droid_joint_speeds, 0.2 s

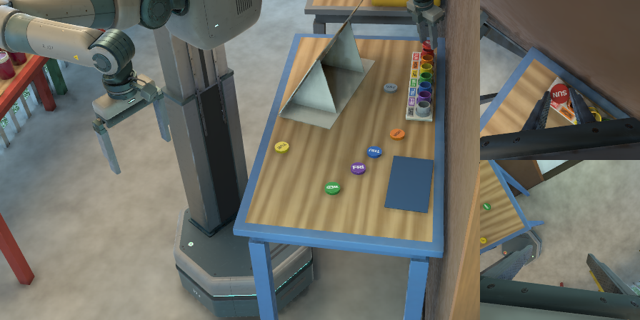R joints 6 110 0 116 111 -87 24, 410 -531 459, 0 0 -100, 0 -100 0, 128. L joints 66 94 -110 102 -118 48 -77, 324 710 78, 5 23 -97, 98 -20 0, 44. Torso joints 880. Base. Camera 1394 -998 1356, -59 44 -67, 67 73 -11

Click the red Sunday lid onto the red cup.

[0.01, 0.00, 0.00, 0.00, 0.00, 0.00, 0.00, 0.00, -0.01, 0.00, 0.00, -0.01, 0.00, -0.02, 0.00, 0.73, 0.000, 0.000, 0.000, 0.00]
